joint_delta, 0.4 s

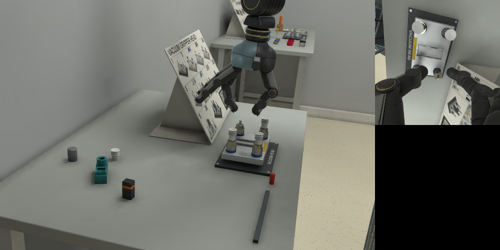R joints 10 78 19 139 26 -43 -44, 341 82 139, 6 2 -100, 96 29 6, 36, tips 0 -31 175, 30 122 159, 0 28 178, -30 123 158. Torso joints 909. Base. Camera 50 1141 488, 37 -86 -35, -91 -41 5

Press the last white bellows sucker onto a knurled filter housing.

R439477568413685557541499t500500500i500502499m500500500r500501499 B500500500
